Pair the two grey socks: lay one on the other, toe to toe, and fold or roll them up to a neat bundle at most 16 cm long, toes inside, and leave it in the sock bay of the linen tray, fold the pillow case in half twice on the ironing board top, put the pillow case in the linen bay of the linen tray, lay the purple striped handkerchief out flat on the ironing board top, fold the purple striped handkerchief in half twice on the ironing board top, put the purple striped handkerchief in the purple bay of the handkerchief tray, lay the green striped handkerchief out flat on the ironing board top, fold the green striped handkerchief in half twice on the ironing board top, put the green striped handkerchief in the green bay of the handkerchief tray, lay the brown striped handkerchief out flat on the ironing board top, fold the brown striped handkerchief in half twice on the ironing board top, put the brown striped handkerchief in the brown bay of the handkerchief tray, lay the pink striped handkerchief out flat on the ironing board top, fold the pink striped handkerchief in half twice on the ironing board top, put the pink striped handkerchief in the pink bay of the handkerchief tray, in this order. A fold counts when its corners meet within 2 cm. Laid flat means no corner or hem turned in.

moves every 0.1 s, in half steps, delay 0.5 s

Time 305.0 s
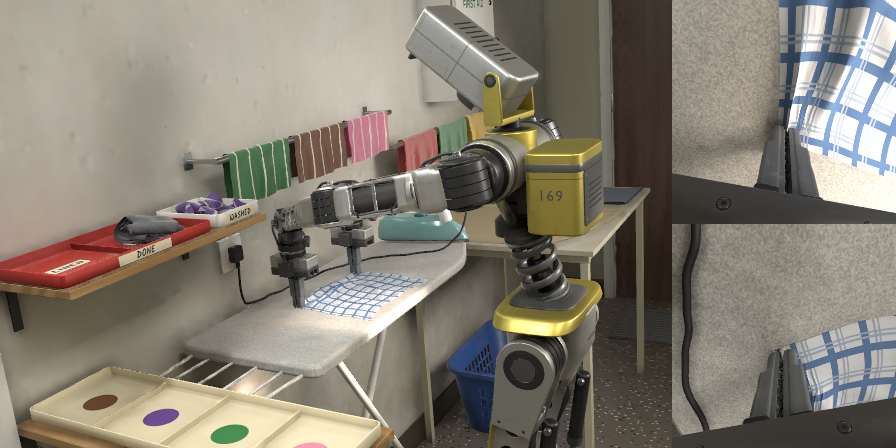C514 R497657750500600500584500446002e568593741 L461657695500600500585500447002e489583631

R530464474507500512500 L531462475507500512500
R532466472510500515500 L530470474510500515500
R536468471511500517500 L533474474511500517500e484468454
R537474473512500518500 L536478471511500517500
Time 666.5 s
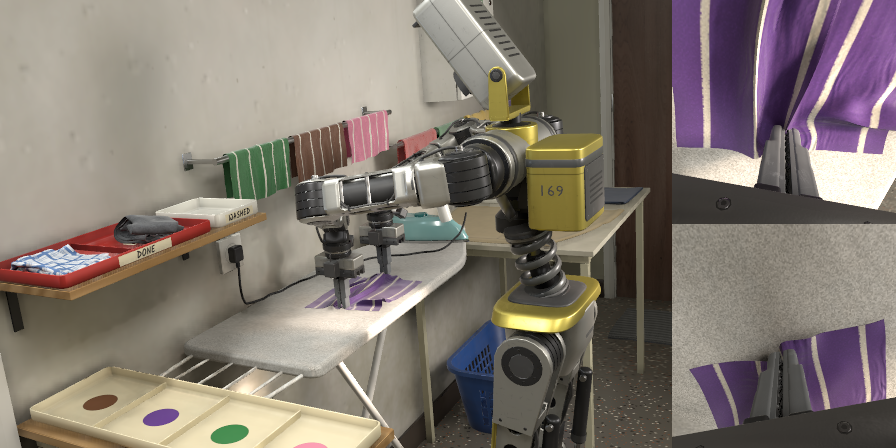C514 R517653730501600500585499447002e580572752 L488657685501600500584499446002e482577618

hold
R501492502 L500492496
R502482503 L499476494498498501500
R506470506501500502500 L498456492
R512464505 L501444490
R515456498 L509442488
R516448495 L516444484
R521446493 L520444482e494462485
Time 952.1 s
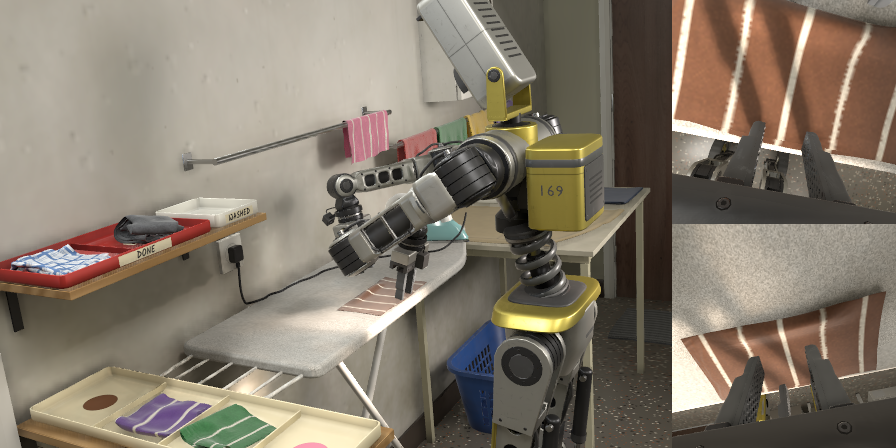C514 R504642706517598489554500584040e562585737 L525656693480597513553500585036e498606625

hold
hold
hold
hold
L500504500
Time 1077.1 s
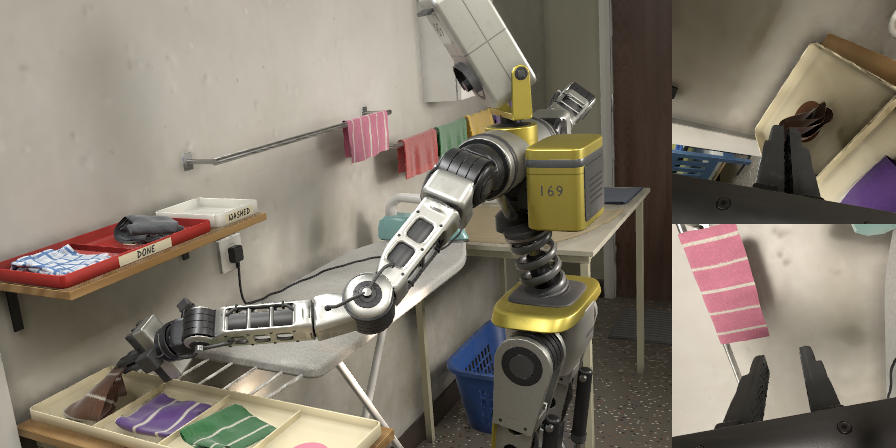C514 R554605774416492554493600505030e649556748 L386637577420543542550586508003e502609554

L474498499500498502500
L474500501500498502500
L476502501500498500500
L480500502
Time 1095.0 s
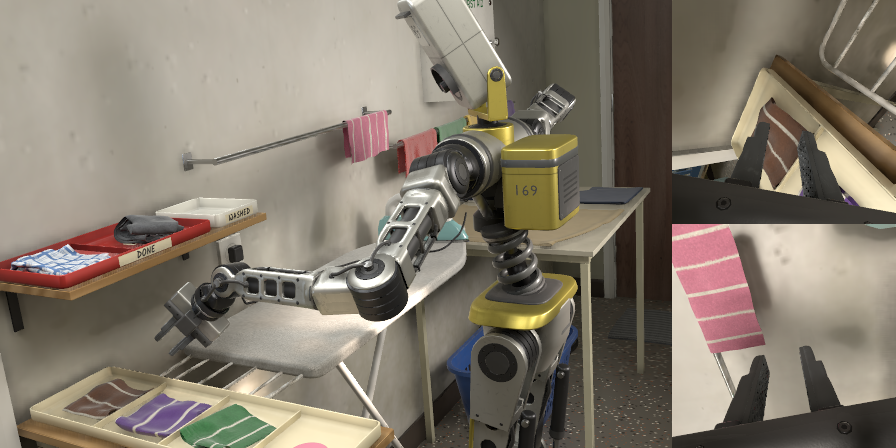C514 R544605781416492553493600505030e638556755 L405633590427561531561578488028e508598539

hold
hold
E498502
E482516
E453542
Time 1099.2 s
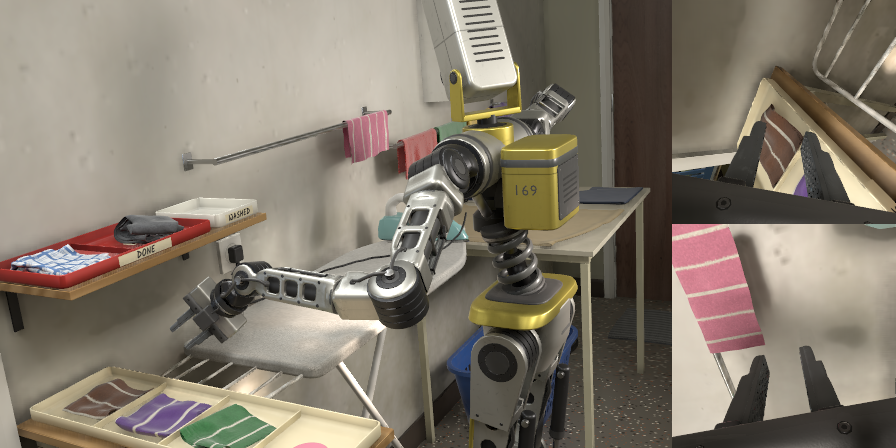C514 R544605781416492553493600505030e638556755 L416630595424554536553584486034e520604536

L547482578509508518504
L549484579509508518500e538560559
L549488579509506518500
L548490581509506518500
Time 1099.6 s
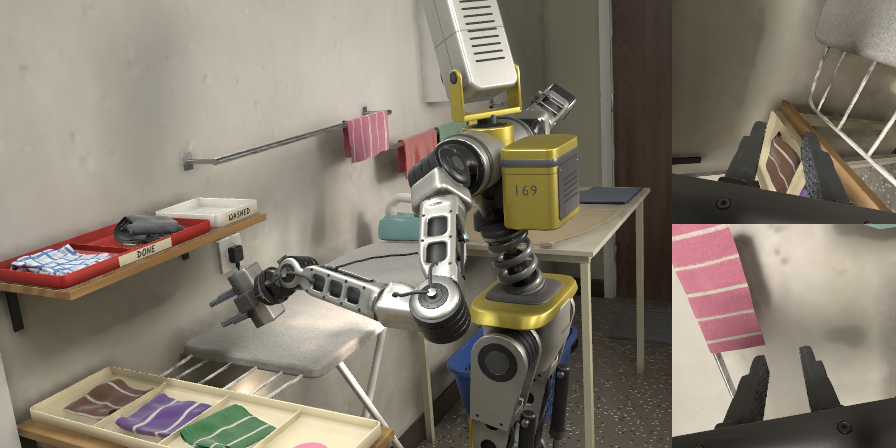C514 R544605781416492553493600505030e638556755 L432624607420540545537592485034e534613539

L545492582509506518500
L542488587509506518500
L541484591507506517500
L537484589507506517500
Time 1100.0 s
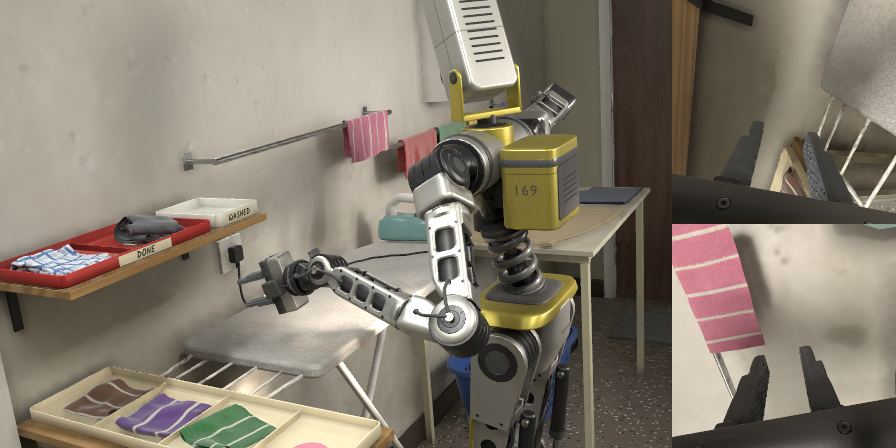C514 R544605781416492553493600505030e638556755 L443620624418525552523597490038e542626552

L536484586507506519500
L535482584507504519500
L531484575503500517500
L519490544502500510500e512504539
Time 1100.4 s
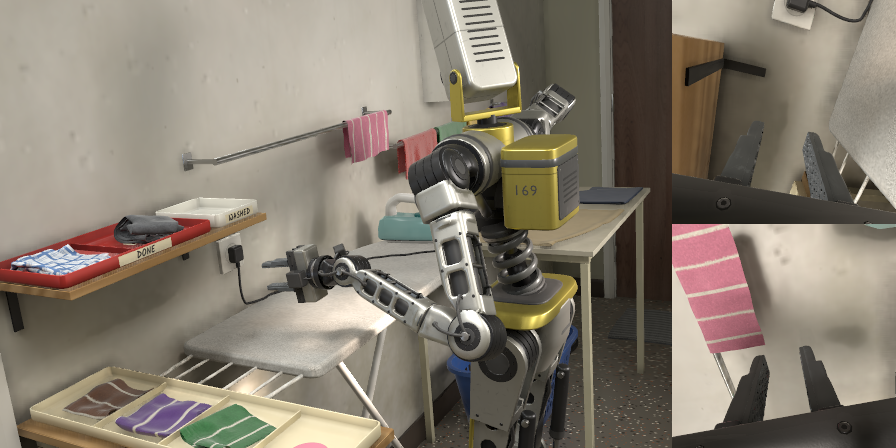C514 R544605781416492553493600505030e638556755 L453617643418510556509600496038e551635570

L506496514e483502490
Le467502466
Le465500463
Le460498463
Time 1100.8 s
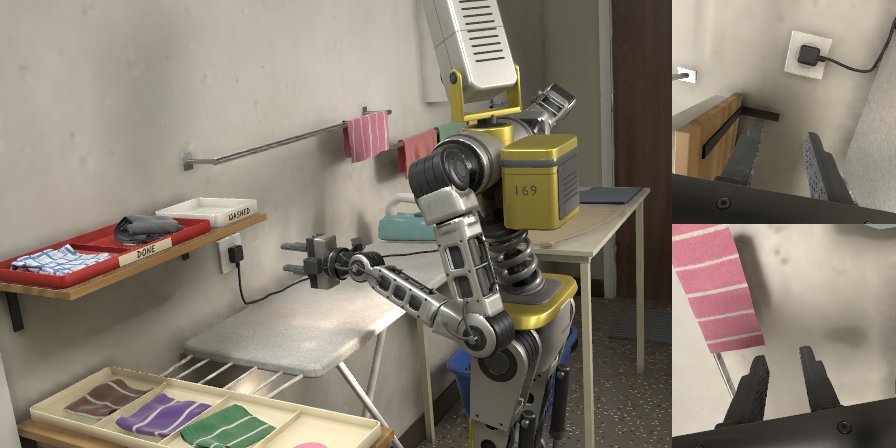C514 R544605781416492553493600505030e638556755 L461613662419496558495600501038e558639588

Le455496460
Le448494460
Le442492459
Le436488458
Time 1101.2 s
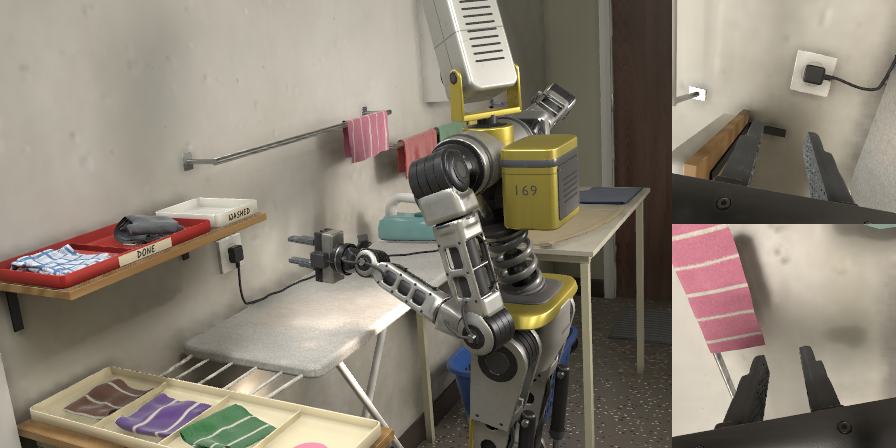C514 R544605781416492553493600505030e638556755 L462613665419493558492600501038e553639583

L504498511499500502500e443490475
L516490541500500509500
L524484569501498516500e510522571
L527476586503498517500
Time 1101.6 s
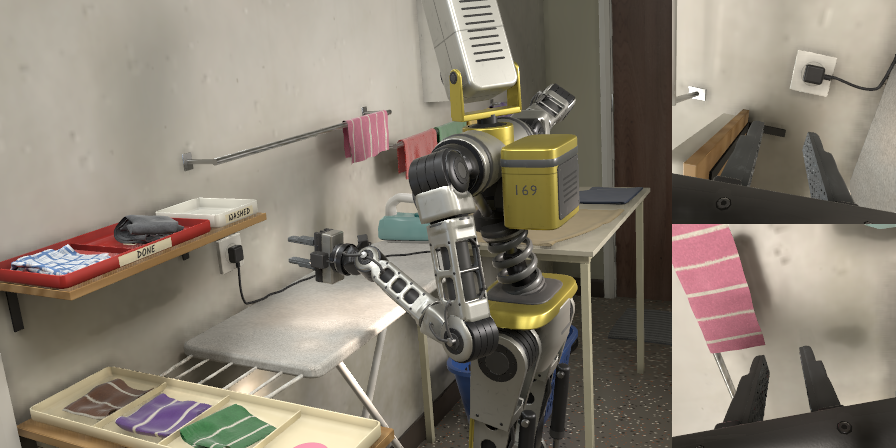C514 R544605781416492553493600505030e638556755 L462613665419493558492600501038e542638574

L526474588503498517504
L528474589502498519500e490508580
L530474590502500519497e471502573
L524472587503500517500e462496570
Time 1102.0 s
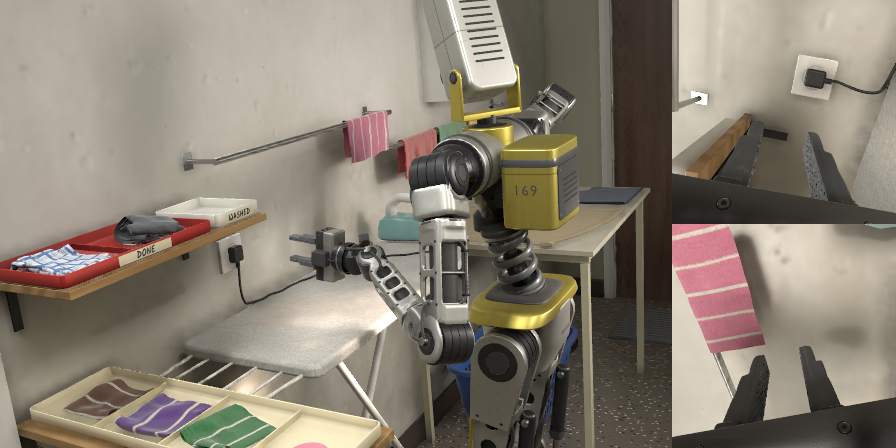C514 R544605781416492553493600505030e638556755 L464611671419489558488599501038e537639579

L520472587503498517500e454490571
L517472588503498517500
L515474580501500516500
L509480560501500512500
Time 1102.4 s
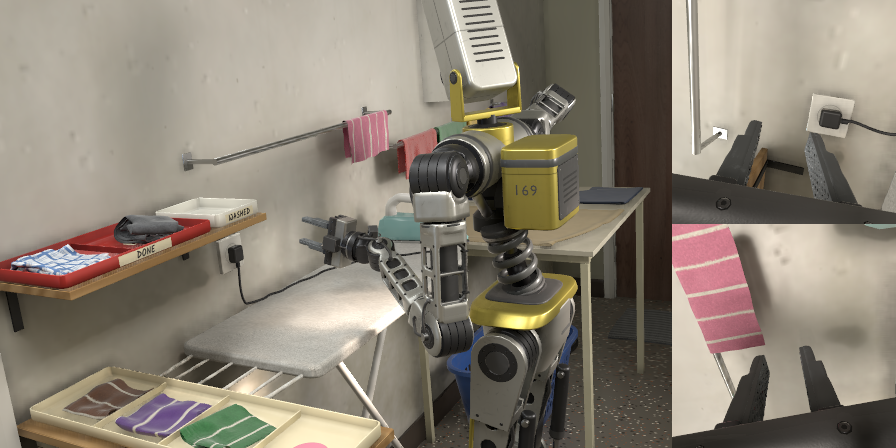C514 R544605781416492553493600505030e638556755 L471605691421477556474596503041e535641598

L504488538501500507500
L502494519
hold
hold
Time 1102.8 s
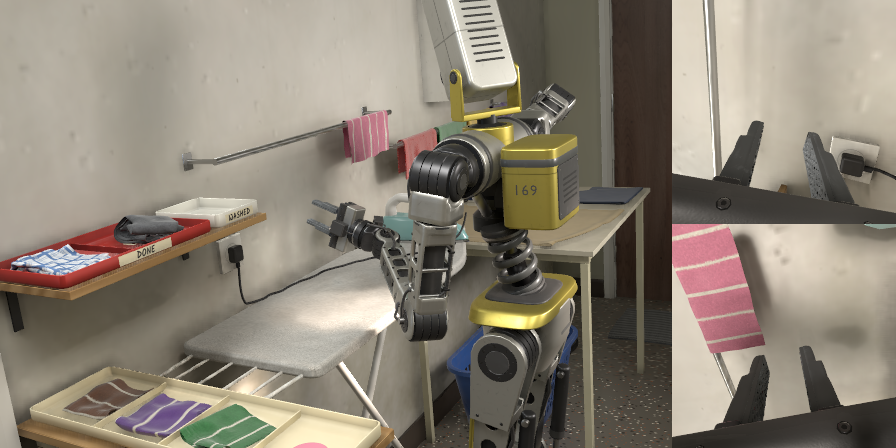C514 R544605781416492553493600505030e638556755 L475599711424465554461592504039e528638614

hold
B500500495
B500500483
B500500467
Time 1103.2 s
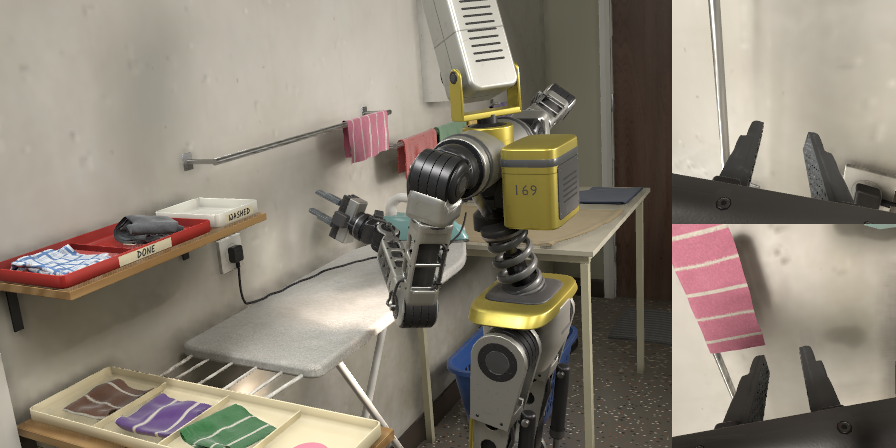C514 R544605781416492553493600505030e638556755 L476597718425461554457590505039e526637619

R504496502 L502496501 B500500453
L504496502 B500500443
B500500435
B500500431
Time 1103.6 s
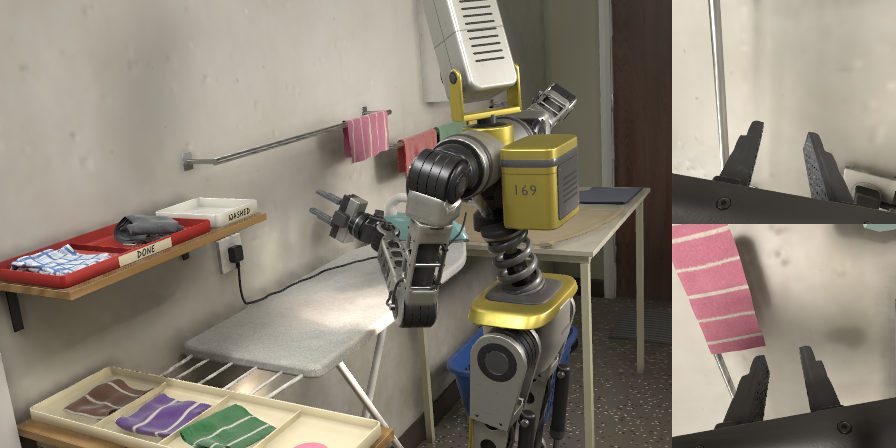C514 R547605782417492555493600505030e641556753 L477597720427461556457590506039e526637620

R502500499 B500500431
B500500435
B500500443
R498500502 B500500454
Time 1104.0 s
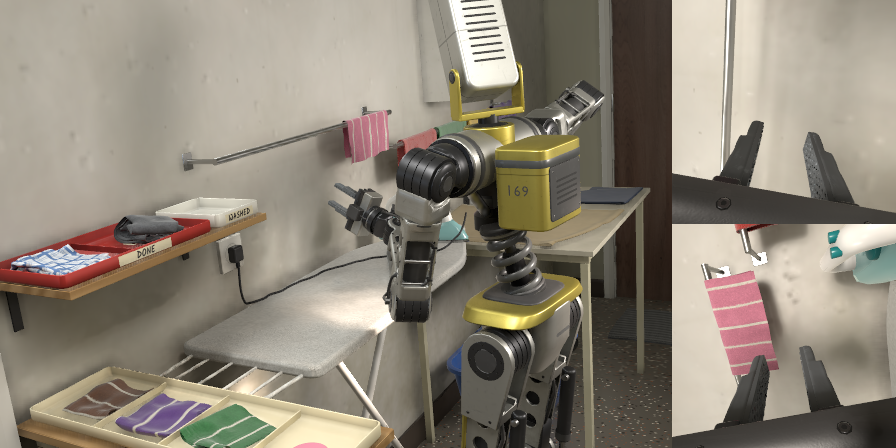C514 R572605786428492568494600506030e659555741 L493596737437461567459590513039e524637630

B500500466
L498500500 B500500481
R498500500
R496504500 L496504500
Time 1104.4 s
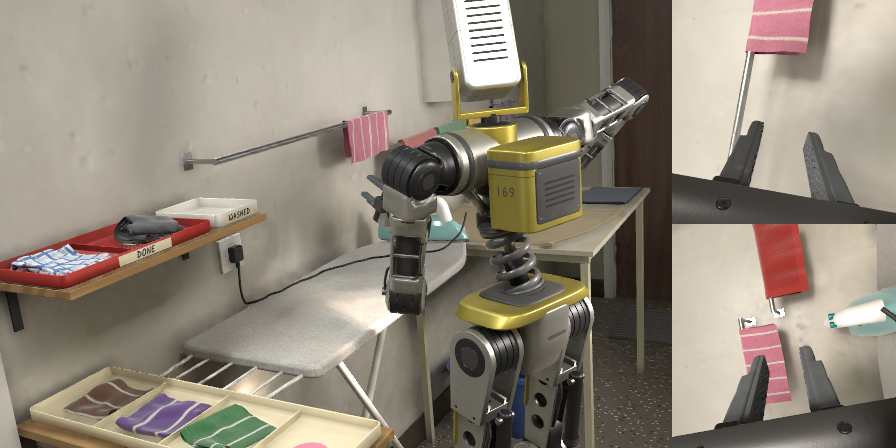C514 R602605784443492581495600507030e678555724 L515596752452461579462590521039e524637642

hold
hold
hold
E507500
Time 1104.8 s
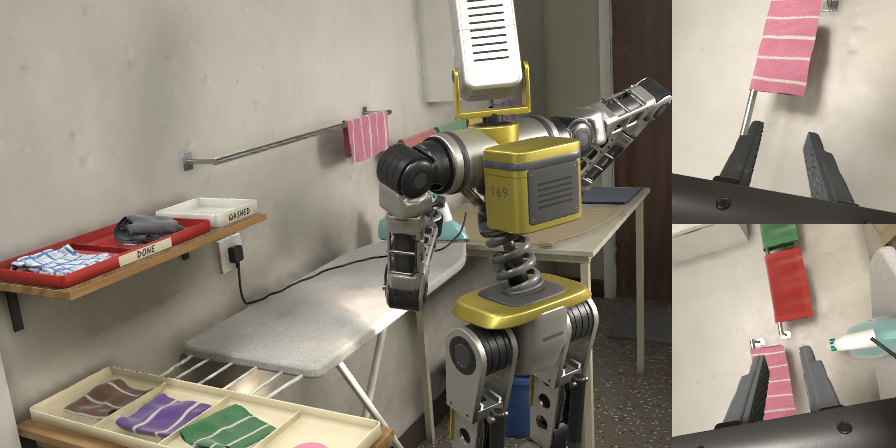C514 R612605783448492585496600507030e684555717 L523596756457461582463590523039e524637646

E529500
E557500
E578500
E579500
E558500
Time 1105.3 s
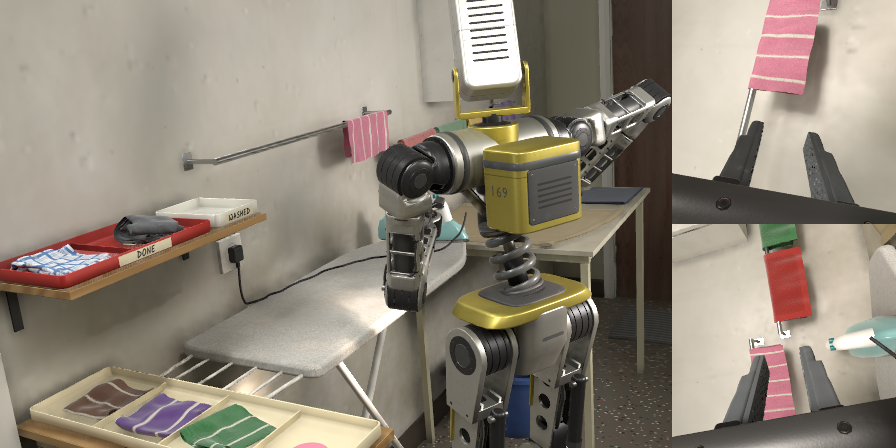C514 R611605783448492585496600507030e684556717 L522597756457461582463590523039e524637645

hold
hold
hold
hold
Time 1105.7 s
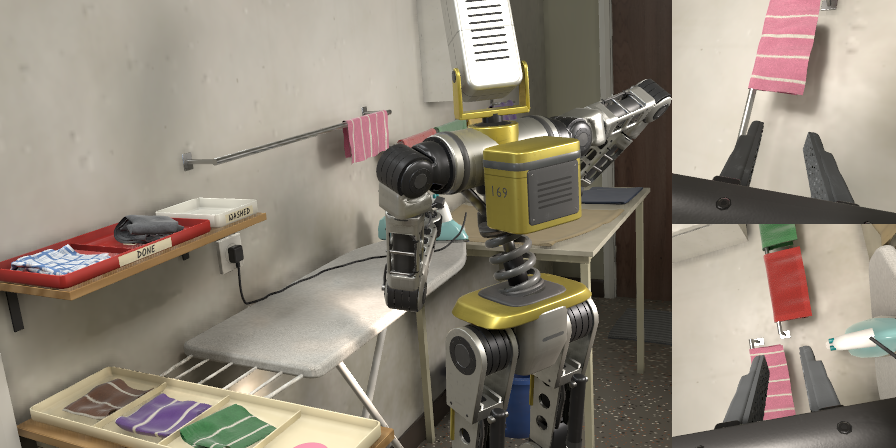C514 R611605783448492585496600507030e684556717 L522597756457461582463590523039e524637645

hold
hold
R488486504501500503500 L498496504
R473476508503500503503 L498492506
